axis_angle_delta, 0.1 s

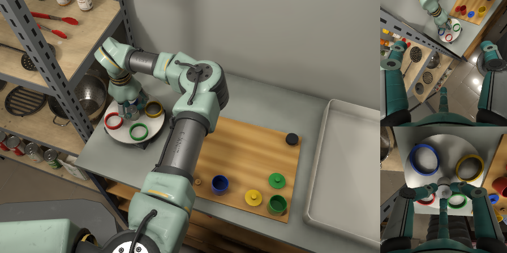R 559 -131 937, 1 -1 -100, -76 -65 -1, 29, tips 0 -22 146, 20 11 146, -20 11 146. L 373 136 1262, 46 -51 -73, -80 -60 -8, 142, tips 0 82 147, 71 -41 147, -71 -41 147. Base. Camera -30 -308 1784, 52 0 -86, -5 -100 -3

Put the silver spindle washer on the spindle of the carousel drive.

right position: 0.0 0.0 0.0; rotation: -0.08 -1.00 -0.01 0.1; gripper: 1.4; thumb: 0.0 0.3 -0.1; index: -0.4 -0.3 -0.2; middle: 0.3 -0.2 -0.1
left position: 0.0 0.0 0.0; rotation: 0.38 -0.92 -0.08 0.1
base: 0.0 0.0 0.0
